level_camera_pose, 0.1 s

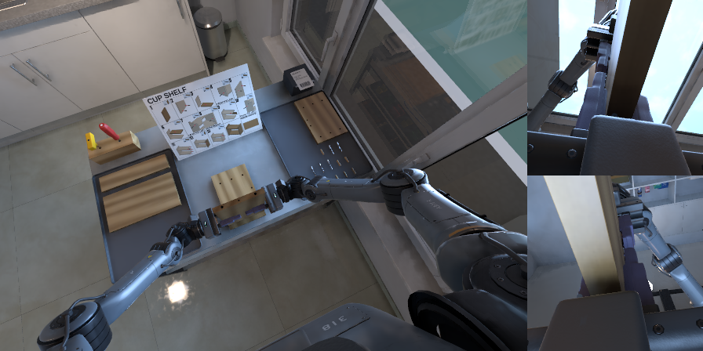R -59 805 154, -92 -1 -39, 39 0 -92, 20. L -98 807 137, 92 0 38, -38 0 92, 20. Base. Camera 964, 0 94 33, 100 0 0
R485701289408499461539500408020 L475702284592500538462500592020 B500500500

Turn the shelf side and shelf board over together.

R485701289408500461539500408000 L476701284592500538462500592000
